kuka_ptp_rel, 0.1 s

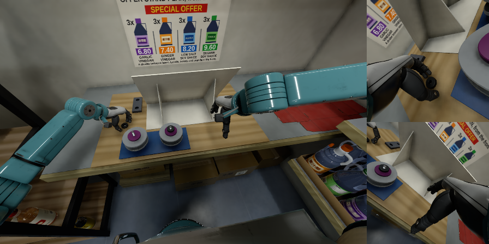R joints 109 55 -107 138 53 -78 89, 416 -191 173, 0 0 -100, 100 -1 0, 96, tips 15 -12 123, 24 105 125, 6 106 125. L joints 50 32 -44 79 51 -61 -1, 592 205 27, 0 0 -100, -87 50 0, 47, tips 15 -15 124, 23 -78 125, 6 -78 125. Torso joints 356. Base. Camera 129 -13 529, 65 -11 -75, -16 -99 0

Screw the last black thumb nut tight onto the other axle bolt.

L: GRIP(41.6)
L: SET_thumb({thumb_x -0.3, thumb_y -4.3, thumb_z 0.0})
L: SET_index({index_x 0.0, index_y 4.3, index_z 0.0})
L: SET_middle({middle_x 0.0, middle_y 4.6, middle_z 0.0})
